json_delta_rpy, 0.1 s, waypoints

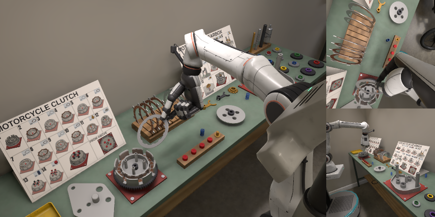R 555 170 1047, -15 77 -62, -2 -63 -78, 0, tips 21 57 176, 24 73 178, 9 64 89, -15 60 80, -31 59 73. Base. Camera -196 434 1727, 74 -25 -63, -33 -95 -1

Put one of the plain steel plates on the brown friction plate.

{"arm": {"position": {"x": -11.6, "y": 13.3, "z": -13.5}, "rotation": {"roll": 5.2, "pitch": 1.6, "yaw": -0.9}, "thumb": {"thumb_x": 6.0, "thumb_y": 31.0, "thumb_z": -13.0}, "index": {"index_x": 5.9, "index_y": -30.0, "index_z": -14.3}, "middle": {"middle_x": 0.0, "middle_y": 0.1, "middle_z": 0.0}, "ring": {"ring_x": 0.0, "ring_y": 2.0, "ring_z": -1.0}, "little": {"little_x": 0.6, "little_y": -0.1, "little_z": 0.0}}, "base": {"forward": 0.1, "left": 0.0, "turn_left": 0.0}}
